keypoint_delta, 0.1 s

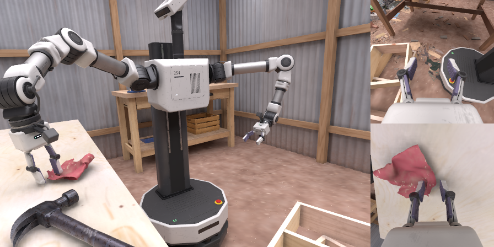R -374 234 543, 9 98 15, -48 18 -86, 35. L 332 368 1137, -69 43 -59, -65 0 76, 70. Camera 1035, -1 22 98, 100 6 0

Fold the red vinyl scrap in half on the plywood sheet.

R500501500498501492506498507 L500500500
